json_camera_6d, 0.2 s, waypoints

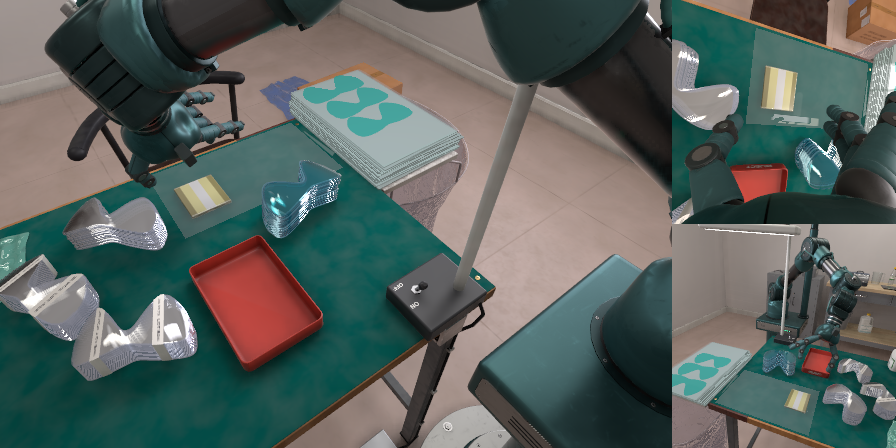R -254 -110 672, -11 19 98, 69 -69 21, 97, tips 0 -59 145, 35 103 129, 12 57 147, -12 57 147, -35 103 129. Camera 559, -1 -70 -72
{"arm": {"position": [-0.254, -0.110, 0.672], "rotation": [-0.718, -0.694, 0.049, 0.687, -0.695, 0.214], "gripper": 0.097, "thumb": [0.000, -0.059, 0.145], "index": [0.035, 0.103, 0.129], "middle": [0.012, 0.057, 0.147], "ring": [-0.012, 0.057, 0.147], "little": [-0.035, 0.103, 0.129]}}

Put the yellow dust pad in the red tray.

{"arm": {"position": [-0.256, -0.114, 0.719], "rotation": [-0.485, -0.873, 0.059, 0.869, -0.473, 0.143], "gripper": 0.098, "thumb": [0.000, -0.059, 0.145], "index": [0.035, 0.103, 0.129], "middle": [0.012, 0.057, 0.147], "ring": [-0.012, 0.057, 0.147], "little": [-0.035, 0.103, 0.129]}}
